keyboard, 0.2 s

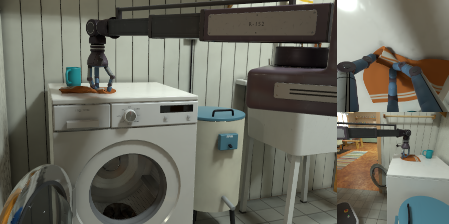R -296 179 1442, -1 100 1, -98 -1 21, 29, tips 0 -50 147, 7 4 147, -7 4 147. Camera 1052, 1 19 98, 100 -3 0

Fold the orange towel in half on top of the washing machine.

> f3 x1
